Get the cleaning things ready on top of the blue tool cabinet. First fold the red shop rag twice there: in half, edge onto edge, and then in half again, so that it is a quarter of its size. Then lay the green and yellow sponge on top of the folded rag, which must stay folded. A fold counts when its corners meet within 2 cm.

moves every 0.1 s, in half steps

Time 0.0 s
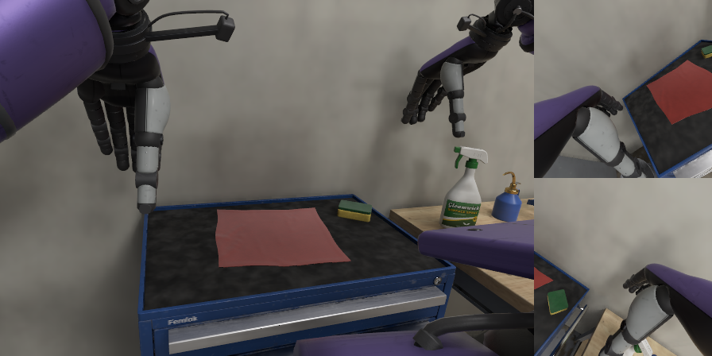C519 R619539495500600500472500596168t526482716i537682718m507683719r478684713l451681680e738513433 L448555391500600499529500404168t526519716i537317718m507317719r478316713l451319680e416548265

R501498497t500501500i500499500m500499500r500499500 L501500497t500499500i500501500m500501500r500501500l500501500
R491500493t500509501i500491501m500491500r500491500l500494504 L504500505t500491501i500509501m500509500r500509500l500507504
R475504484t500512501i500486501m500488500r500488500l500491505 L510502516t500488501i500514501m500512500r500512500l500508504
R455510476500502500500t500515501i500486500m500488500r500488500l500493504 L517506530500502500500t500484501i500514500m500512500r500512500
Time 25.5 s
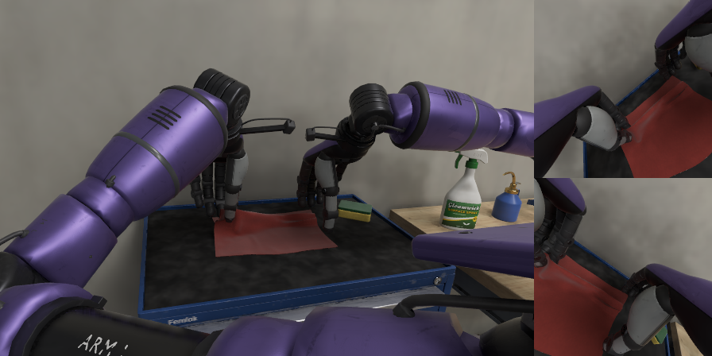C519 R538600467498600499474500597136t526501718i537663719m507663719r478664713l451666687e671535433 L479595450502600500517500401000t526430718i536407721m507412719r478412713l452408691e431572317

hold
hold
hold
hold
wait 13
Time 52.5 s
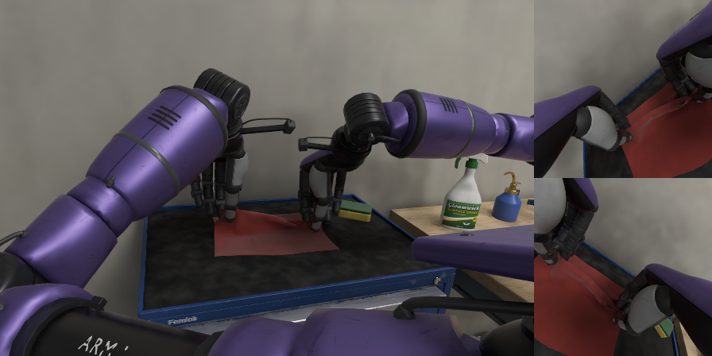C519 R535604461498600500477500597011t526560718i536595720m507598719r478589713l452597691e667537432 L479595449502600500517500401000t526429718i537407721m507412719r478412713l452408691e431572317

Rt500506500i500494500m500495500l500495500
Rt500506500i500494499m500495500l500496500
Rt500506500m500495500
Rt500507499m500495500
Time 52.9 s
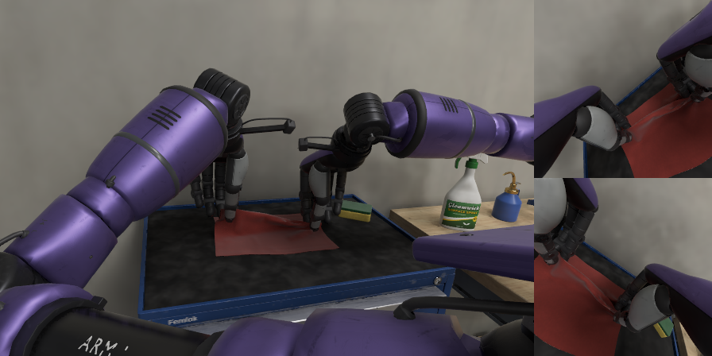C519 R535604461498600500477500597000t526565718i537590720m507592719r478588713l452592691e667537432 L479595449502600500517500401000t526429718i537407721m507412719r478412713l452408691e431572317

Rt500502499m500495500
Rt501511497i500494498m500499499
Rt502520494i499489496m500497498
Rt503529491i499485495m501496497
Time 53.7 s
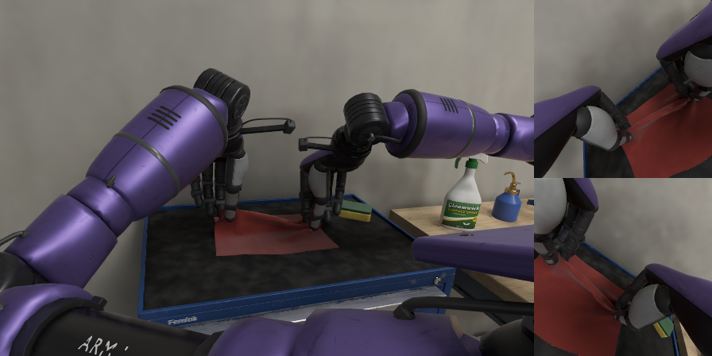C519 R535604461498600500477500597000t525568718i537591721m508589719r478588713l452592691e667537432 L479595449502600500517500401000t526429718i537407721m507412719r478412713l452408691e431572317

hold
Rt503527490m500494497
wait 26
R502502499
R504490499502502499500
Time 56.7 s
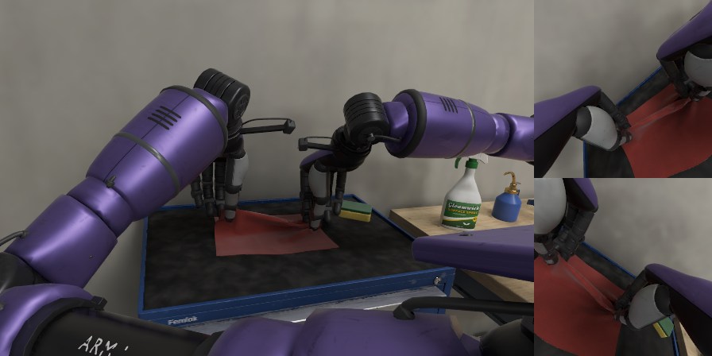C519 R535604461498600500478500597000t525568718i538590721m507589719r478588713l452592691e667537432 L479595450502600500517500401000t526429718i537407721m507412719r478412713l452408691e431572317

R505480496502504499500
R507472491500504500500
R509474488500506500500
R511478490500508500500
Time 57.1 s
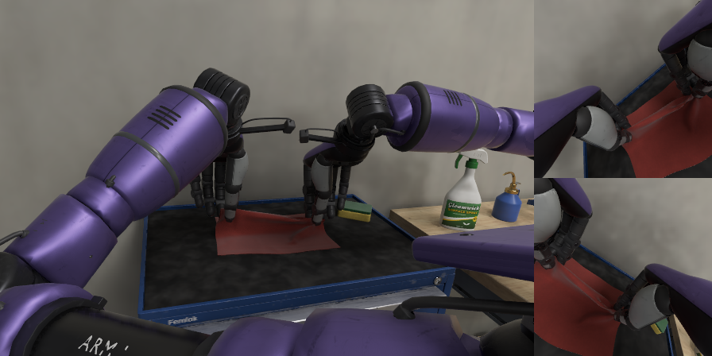C519 R536599460497600500482499598000t525568718i538590721m507589719r478588713l452592691e667534431 L479595450502600500517500401000t526429718i537407721m507412719r478412713l452408691e431572317

R509484490499506498500
hold
hold
hold
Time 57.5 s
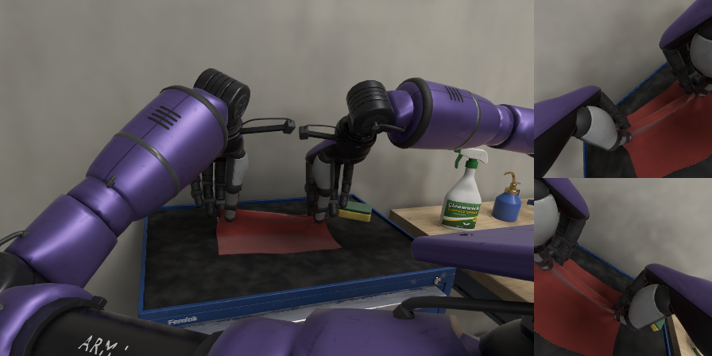C519 R537597459498600500484500599000t525568718i538590721m507589719r478588713l452592691e667533431 L479595450502600500517500401000t526429718i537407721m507412719r478412713l452408691e431572317

hold
hold
hold
R501498497
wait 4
R503486497 L501484497
R504474499 L501470497
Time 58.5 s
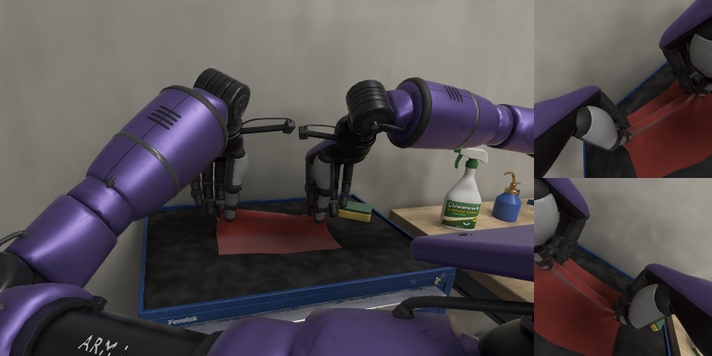C519 R537597459498600500484500599000t525568718i538590721m507589719r478588713l452592691e667532431 L479594450502600500517500401000t526429718i537407721m507412719r478412713l452408691e431572317

R506466498 L501460497
R505468496 L503462497
R504480499 L502476499
R502492499
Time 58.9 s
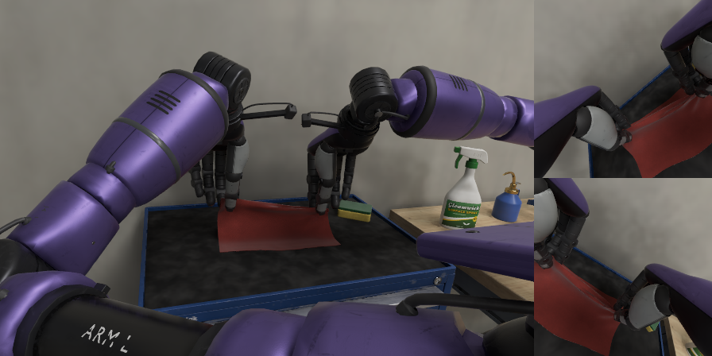C519 R538591459498600500483500599000t525568718i538590721m507589719r478588713l452592691e667529431 L480587450502600500517500401000t526429718i537407721m507412719r478412713l452408691e432569319

L499500498
hold
hold
hold
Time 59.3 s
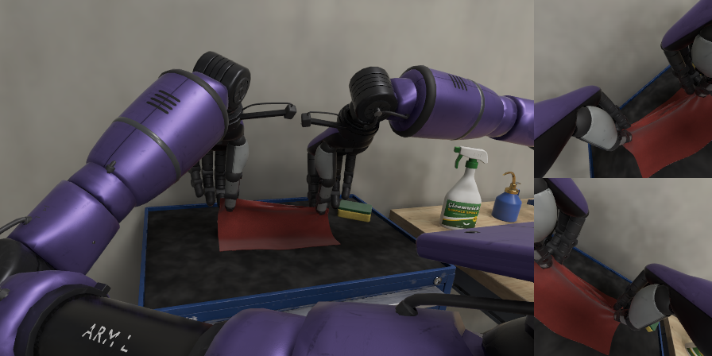C519 R538591459498600500484500599000t525568718i538590721m507589719r478588713l452592691e667529431 L479587450502600500517500401000t526429718i537407721m507412719r478412713l452408691e432569319

hold
hold
hold
L501496497
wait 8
R499514498 L499510496
R499530496 L499522496
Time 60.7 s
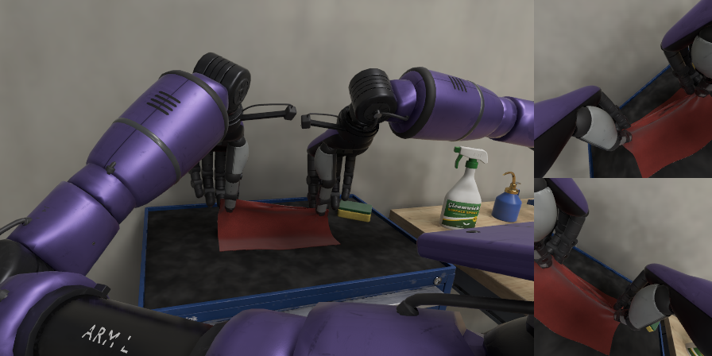C519 R538593459498600500484500599000t525568718i538590721m507589719r478588713l452592691e667529431 L479589449502600500517500401000t526429718i537407721m507412719r478412713l452408691e431569319

R499538496 L501528497
R499530496e494534500 L502524499
R501516496e491530499 L503510497
hold
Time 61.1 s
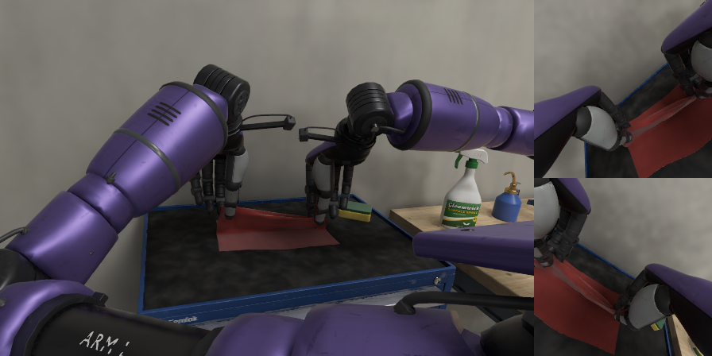C519 R537599459498600500484500599000t525568718i538590721m507589719r478588713l452592691e667534431 L479593449502600500517500401000t526429718i537407721m507412719r478412713l452408691e431571317

L501500496
hold
hold
hold
L501496497
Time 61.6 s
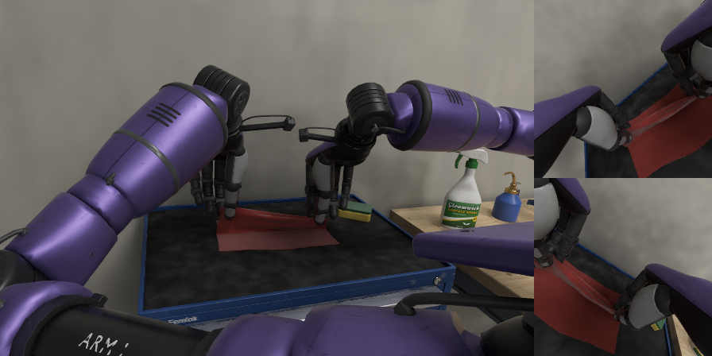C519 R537599459498600500484500599000t525568718i538590721m507589719r478588713l452592691e667534431 L479593449502600500517500401000t526429718i537407721m507412719r478412713l452408691e431572317

hold
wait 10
Rt503521493i498492497m501499499r500504500l499503501
Rt502501497i498507499m500514500r500510499l500513501
Rt501480500i498523501m500523501r500529501l499528501
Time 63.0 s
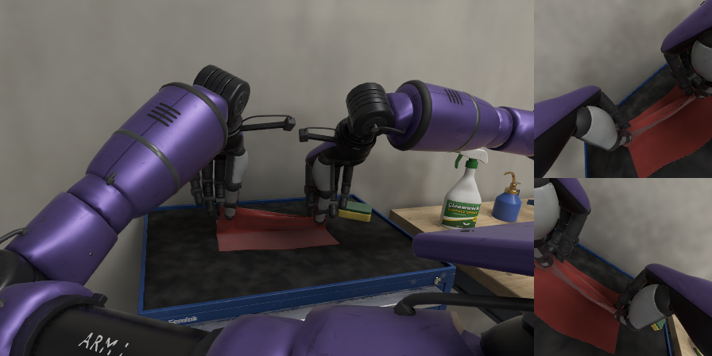C519 R537599459498600500484500599000t525569717i538593721m507592718r478592713l451596692e667534431 L479593449502600500517500401000t526429718i537407721m507412719r478412713l452408691e431571317

Rt502476500i499526499m500530502r501524500l500522500
Rt500473501i500522499m500520500r501515499l499518499
Rt500488500i500512498m500511499r500511499l501510499
Rt499495500m500503499
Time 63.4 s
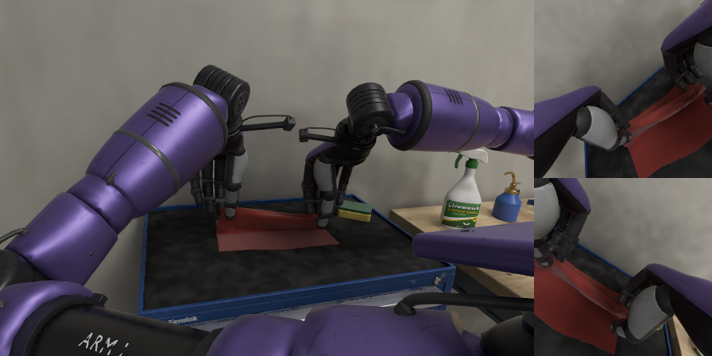C519 R537599459498600500483500599053t527542717i537621719m507621719r478620712l451624691e667534431 L479593449502600500517500401000t526429718i537407721m507412719r478412713l452408691e431571317

hold
hold
hold
hold
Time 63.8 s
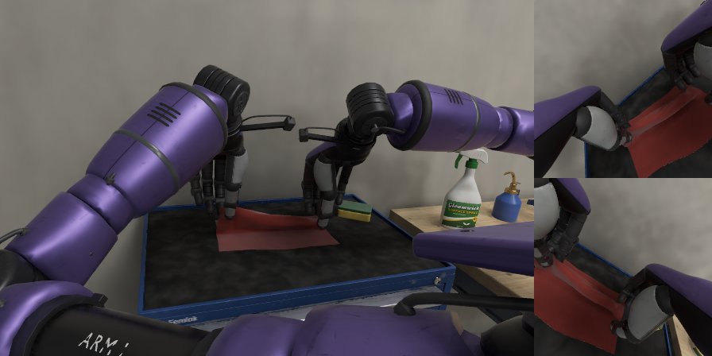C519 R537599459498600500484500599054t526541717i536622719m507622719r478623712l452626691e667534431 L479593449502600500517500401000t526429718i537407721m507412719r478412713l452408691e431571317

hold
R501496497
R501490497
R502486499
R500486500
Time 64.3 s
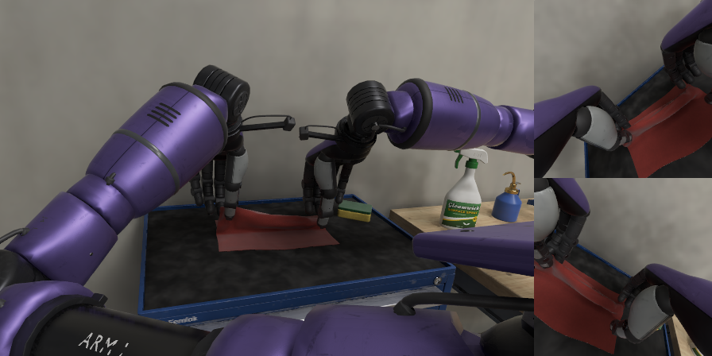C519 R537597459498600500483500599054t526541717i536622719m507622719r478623712l452626691e667533431 L479593449502600500517500401000t526429718i537407721m507412719r478412713l452408691e431571317

R500490500
hold
hold
R502498499
hold
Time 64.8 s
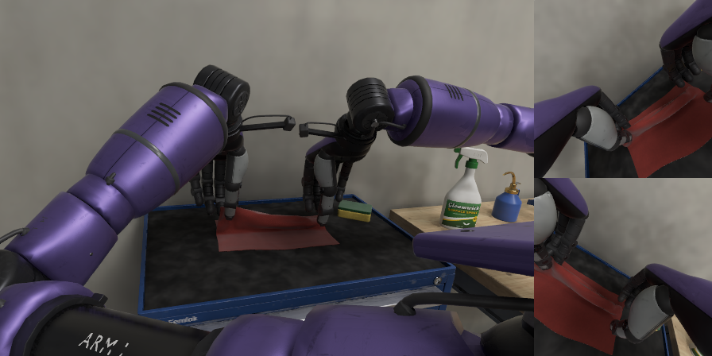C519 R537596460498600500484500599054t526541717i536622719m507622719r478623712l452626691e667532431 L479593449502600500517500401000t526429718i537407721m507412719r478412713l452408691e431571317

hold
R499496498
hold
R499498498
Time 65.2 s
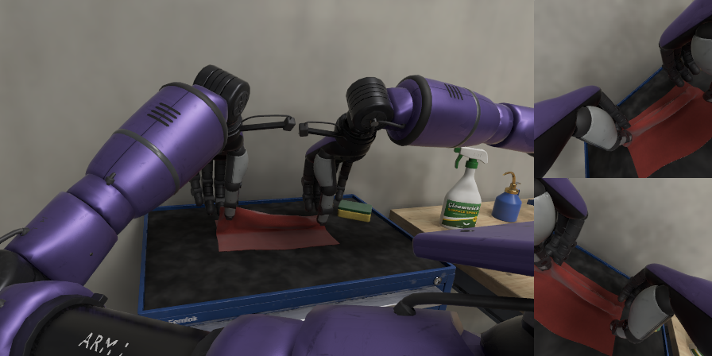C519 R537596460498600500484500599054t526541717i536622719m507622719r478623712l452626691e667532431 L479593449502600500517500401000t526429718i537407721m507412719r478412713l452408691e431571317

hold
R502498499
hold
hold
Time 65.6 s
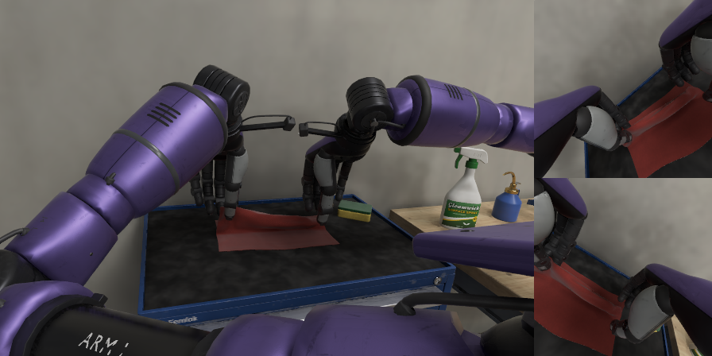C519 R537596460498600500484500599054t526541717i536622719m507622719r478623712l452626691e667532431 L479593449502600500517500401000t526429718i537407721m507412719r478412713l452408691e431571317

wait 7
R503498501 L503506490
R505498502 L504514482
R508498504 L504522477
R506498504 L503522480
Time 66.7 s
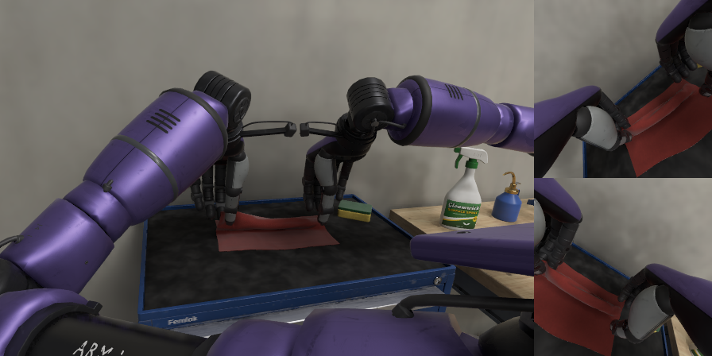C519 R538596461498600500484500599054t526541717i536622719m507622719r478623712l452626691e668532431 L480596447502600500517500401000t526429718i537407721m507412719r478412713l452408691e430573314

L502514487
hold
R501498497
hold
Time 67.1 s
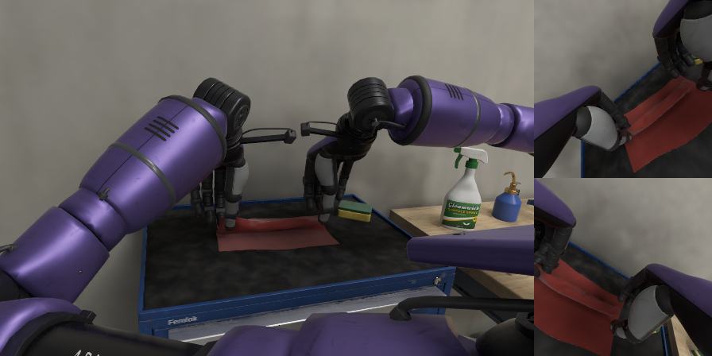C519 R538596462498600500484500599054t526541717i536622719m507622719r478623712l452626691e668532432 L480599445502600500517500401000t526429718i537407721m507412719r478412713l452408691e430574312

hold
R501498497 L501498497t502480492i498512495m501500498r499495501l499496500
Lt501504498i500485502m500486500r499484501l497483502
Lt500528500i500474500m500464503r500465501l498471501
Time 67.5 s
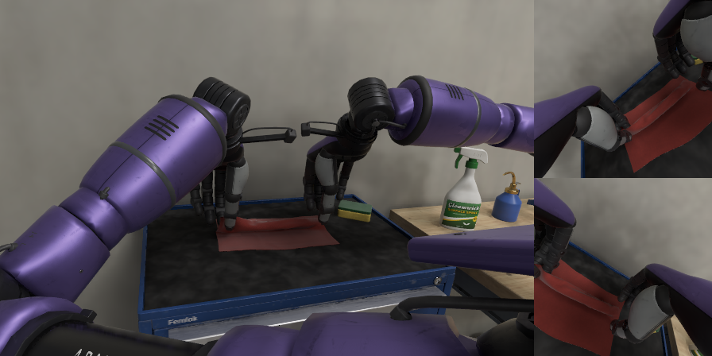C519 R538596462498600500484500599054t526541717i536622719m507622719r478623712l452626691e668532432 L480598445502600500517500401000t526429718i537406721m507410718r478410713l451406691e430574312

Lt501531502i500468499m500470502r500460501l501468500
Lt499533502m500484499r501475499
Lt499515500i500488499m500490499l502487498
Li500496499
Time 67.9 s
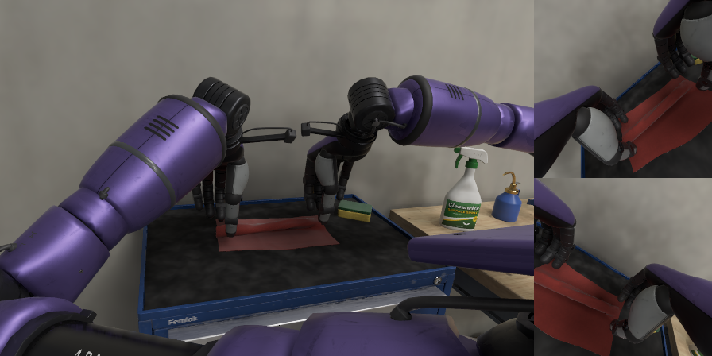C519 R539596462498600500484500599054t526541717i536622719m507622719r478623712l452626691e668532432 L480598445502600500517500401062t526464718i537373720m507378719r478370713l452370692e430574312

hold
Lm500498500l500499500
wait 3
L501494497
L501490497
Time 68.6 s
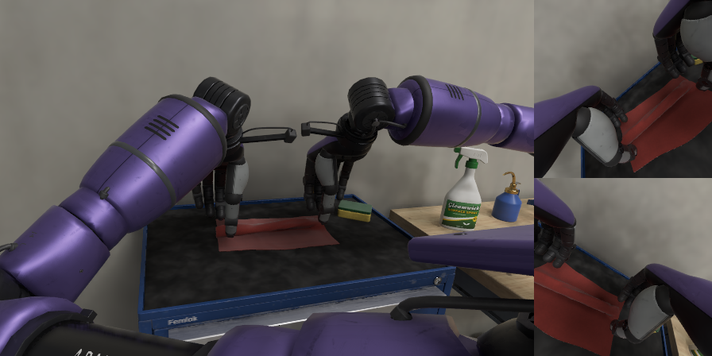C519 R538596462498600500484500599054t526541717i536622719m507622719r478623712l452626691e668532432 L480598445502600500517500401068t526466718i537371719m507371719r478370713l452367691e430574312

L501486497
L501484497
L501486497
L503490497503500501500
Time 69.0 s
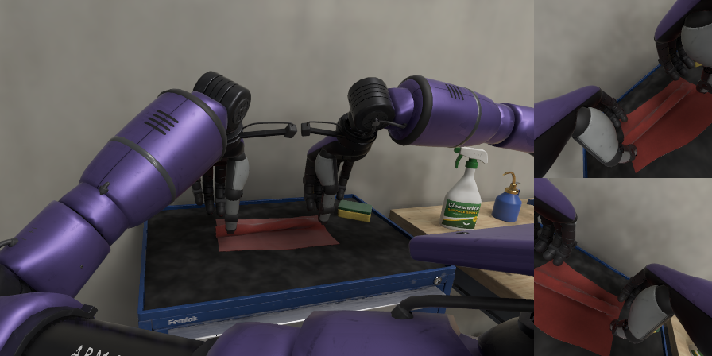C519 R539596462498600500484500599054t526541717i536622719m507622719r478623712l452626691e668532432 L480596445502600500517500401068t526466718i537371719m507371719r478370713l452367691e430573313

hold
L501498496
L501498496
hold
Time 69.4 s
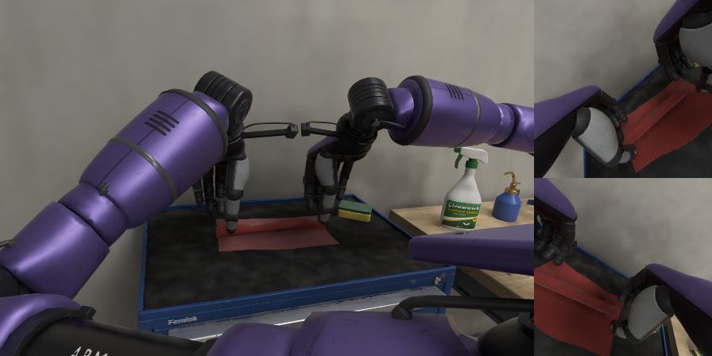C519 R538596462498600500484500599054t526541717i536622719m507622719r478623712l452626691e668532432 L480595445501600501517501401068t526466718i537371719m507371719r478370713l452367691e430573313

L501496496
L501496496
hold
L501498496
hold
L502498495
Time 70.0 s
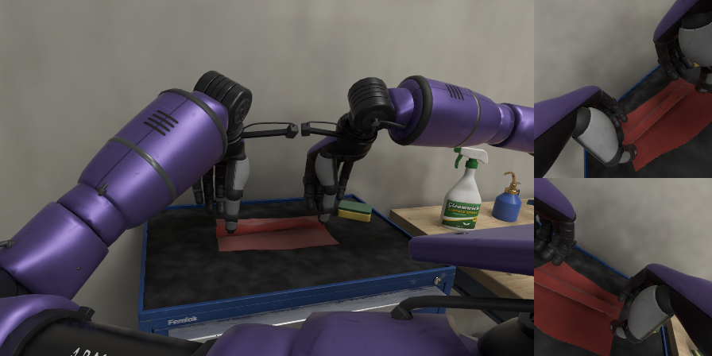C519 R538596462498600500484500599054t526541717i536622719m507622719r478623712l452626691e668532432 L480595444501600501517501401068t526466718i537371719m507371719r478370713l452367691e429573312

hold
hold
L501498496
hold
hold
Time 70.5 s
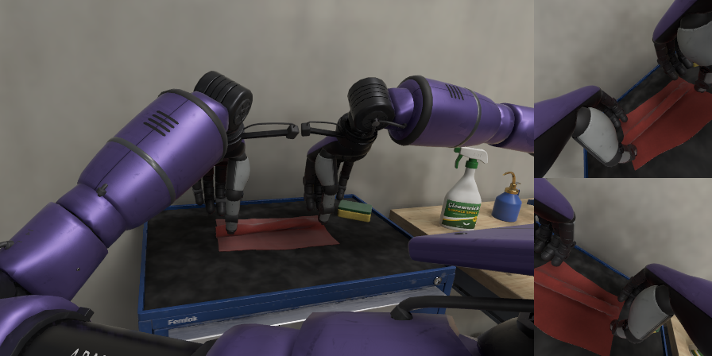C519 R538596462498600500484500599054t526541717i536622719m507622719r478623712l452626691e668532432 L480595444501600501517501401068t526466718i537371719m507371719r478370713l452367691e429573312

L501496497
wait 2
R501500497 L501500497
R501512497 L501514497
R501524497 L501528497
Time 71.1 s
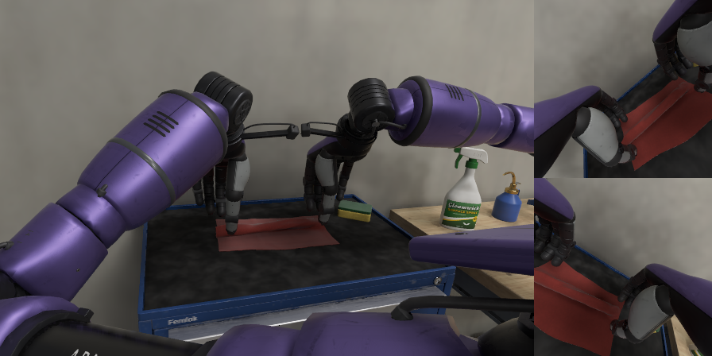C519 R539597462498600500484500599054t526541717i536622719m507622719r478623712l452626691e668533432 L480596444501600501517501401068t526466718i537371719m507371719r478370713l452367691e429573312

R501530497 L499534498
R501528497 L499530498e506514504
R501522497 L501526497
R501518497 L501518497
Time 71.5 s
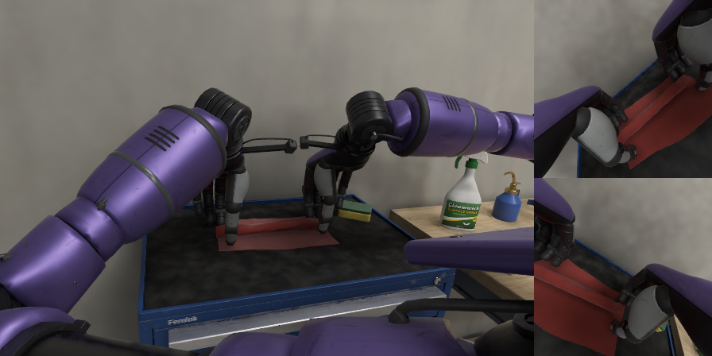C519 R539603462498600500483500599054t526541717i536622719m507622719r478623712l452626691e668536432 L480603444501600501517501401068t526466718i537371719m507371719r478370713l452367691e429575309

R501510497 L501510497
R501506497m500500501
Lt501500500
Lm500499500
Rt500495501i500505501m500506501r500505500l500506500 Lt501504500i500496500m500495500r500496500l500496500
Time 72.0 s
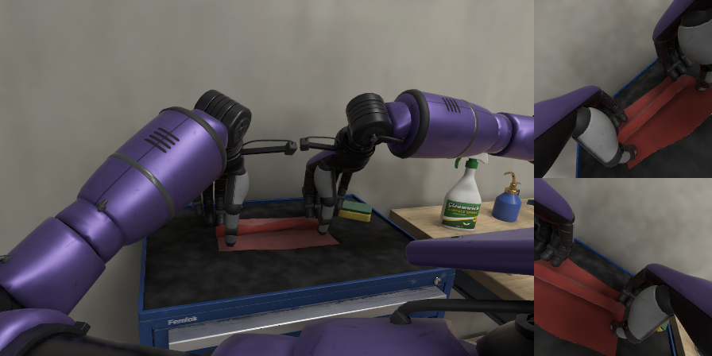C519 R539604462498600500484500599054t526541717i536622719m507621719r478623712l452626691e668536432 L480604444501600501517500401068t526465718i537371719m507371719r478370713l452367691e429576309

Rt500485501i500513501m500517501r500513500l500514500 Lt501514500i500487500m500485500r500487500l501490500
Rt501473500i500521500m500525500r500518500l501516500 Lt501526499i500480500m501474499r500481500l500481500
Rt501463499i500528499m500536499r500520501l500524499 Lt501534499i500476500m501468499r500479500l500476498
Rt501459497i500531499m501538498r500523501l501520498 Lt501540497i500477500m501461497r500475500l499476495
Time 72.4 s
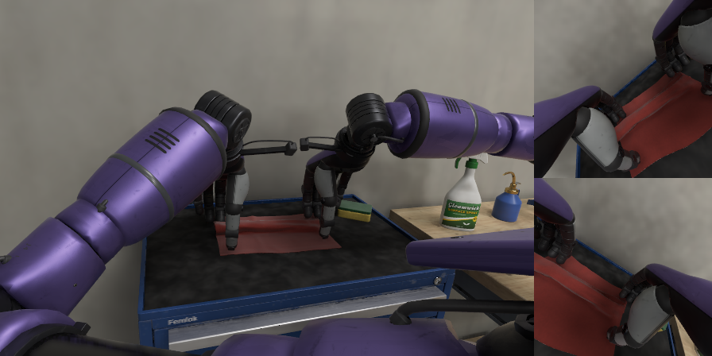C519 R539604462498600500484500599102t527516718i537644719m507645719r478642713l452646691e668536432 L480604444501600501517501401114t527488717i537351719m508347718r478351713l452346691e429576309

Rt501460495i500526500m501544496r500527500l500520496 Lt501537496i499480500m500459496r500477499l499479492
R501504497500500500500t501468495i500523500m501543494r500528499l500518494 Lt502533494i500475499m500461495r500478499l500483492
Rt500485498m500537493r500525499l499519492 Lt500516497i500480499m500478498l500487494
Rt499501502i500508500m499510500l499513493 Lt499497501i500488497m499505503r500490500
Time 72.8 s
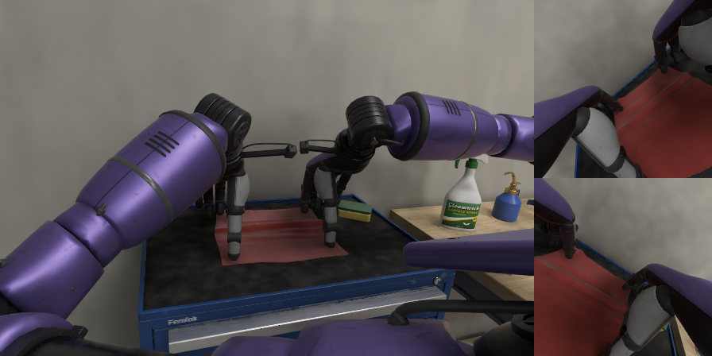C519 R539605462498600501484499599168t528473713i537677719m508701713r478677713l452672685e669537432 L480605444501600502517501401168t528532712i537318718m508298714r478323712l451321681e429576308

Rt499508503i500505499m499486506l499509495 Lt498488504m499517505r500493500
Ri500506498m499479507 Lt499489504m499516504
Ri500506498m500485504l501500500 Lm500509502
R501500496t500502501i500502499m500492502l501500500 Lt500497501i501493498m500506502
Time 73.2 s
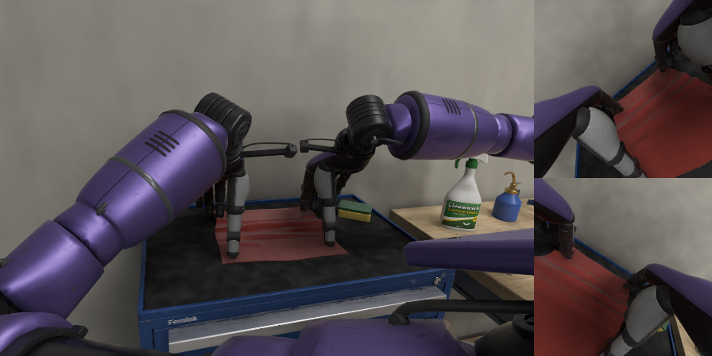C519 R539604462498600501484499599168t527481716i537684717m507687718r478684713l451681680e669536432 L480604444501600502517502401168t526520716i536323720m507314718r478316713l452323682e429576308

Ri500499501m500494502 Li501494499m500505502
Ri500497501m500495501l500501500
Rm500495501 Lm500504501
Rt499500500 L501504497i500497499
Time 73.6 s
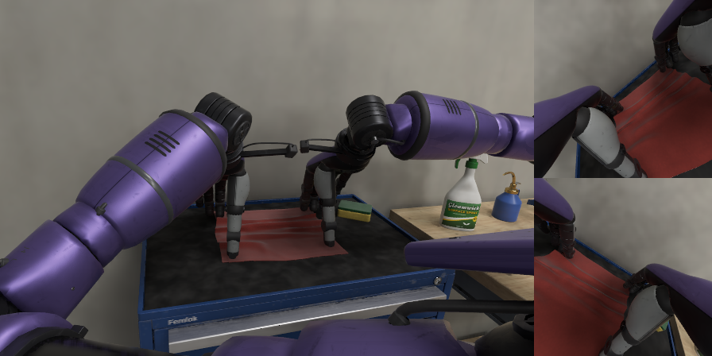C519 R539604462498600501484498599168t527482716i537683718m507684719r478684713l451682680e669536432 L480604444501600502517502401168t527519716i537321719m507316719r478316713l452323682e429576308

hold
hold
Rl499502499
hold
Lm501503500
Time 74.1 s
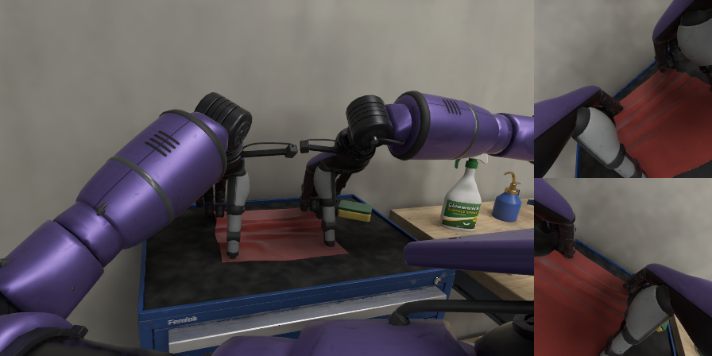C519 R539604462498600501484498599168t526481716i537682718m507683719r478684713l451680680e669536432 L480604444501600502517502401168t526519716i537320719m507317719r478316713l452323682e429576308

Lt500499500
hold
Rt500499500m500498501
Lm500502501
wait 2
Rt500501500 Lt500498500
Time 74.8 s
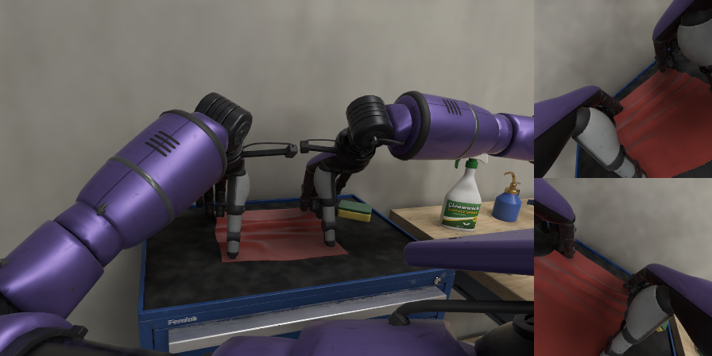C519 R539604462498600502484498599168t526481716i537682718m507683720r478684713l451681680e669536432 L480604444501600502517502401168t526518716i537320719m507318719r478316713l452323682e429576308

Lm500501500
Lt500496500
Rm500499500 Lt500496501
hold
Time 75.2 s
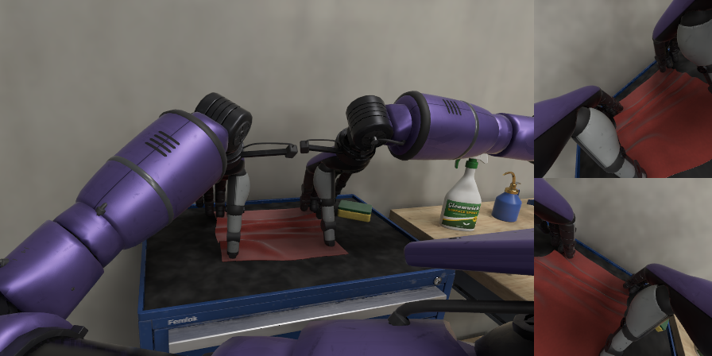C519 R539604462498600502484498599168t526481716i537682718m507683720r478684713l451681680e669536432 L480604444501600502517502401168t527516716i537320719m507318719r478316713l452323682e429576308

Lm499501501
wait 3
L501504497497500499500m500500501
hold
Lm501500500
hold
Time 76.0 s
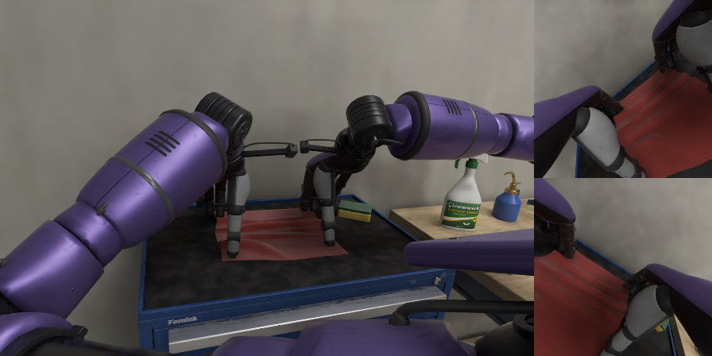C519 R539604462498600502484498599168t526481716i537682718m507683719r478684713l451681680e669536432 L480604444501600502517502401168t527514716i537320719m507317720r478316713l452323682e429576308

hold
Rt501500500
Lt501499500
hold
hold
Rt499500500
Rm500499500
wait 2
Lm500500499
Rm500499501
